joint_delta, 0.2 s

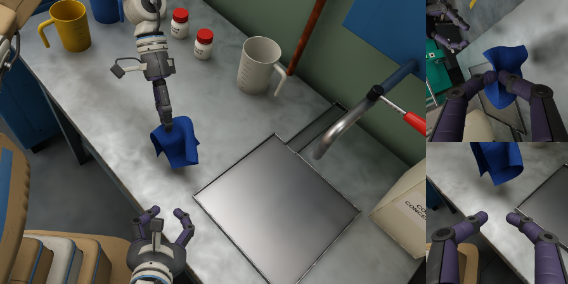R joints 65 10 -54 99 -64 -11 159, 371 115 892, 2 84 -54, 100 -2 0, 24, tips 0 -20 146, 0 20 147. L joints -25 93 41 126 -53 29 74, 350 287 932, 27 -68 -68, -24 63 -74, 0, tips 0 8 145, 0 -6 145. Torso joints 378. Camera 402 -98 1490, 7 54 -84, 99 5 12

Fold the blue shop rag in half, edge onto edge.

R500500500500500500500501t500499500i500500500 L480542489545585425603500t500472482i500539471
